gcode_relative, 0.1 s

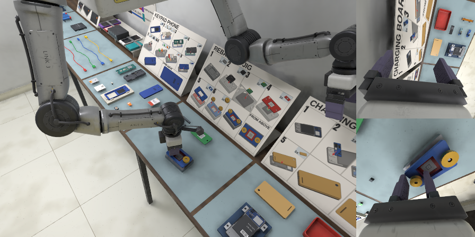R 274 -60 47, 1 1 -100, 90 -44 1, 36. L 617 274 329, 38 0 -93, 0 -100 0, 94. Base. Camera 683 -358 747, -54 43 -73, 62 79 0

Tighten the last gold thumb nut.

T1 G91 G1 X0.0 Y0.0 Z0.0 A0.0 B0.0 C0.0 S32.8
